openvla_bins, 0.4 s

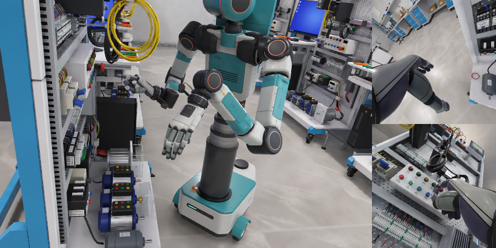R -267 -144 1223, -93 29 -21, -16 -86 -48, 0, tips 33 78 94, 29 110 116, 5 29 74, -8 26 69, -19 28 64. L -27 69 905, -11 90 41, 56 -29 78, 93, tips 15 10 122, 21 -103 119, 4 -105 123, -13 -106 119, -28 -102 98. Camera 1014, 11 -90 -41

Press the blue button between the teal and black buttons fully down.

128 128 128 128 128 128 0 128 128 128 128 128 128 128 128 128 128 128 128 128 128 128 128 128 128 128 128 128 255 128 128 128 128 128 128 128 128 128 128 128 128 128 128 128
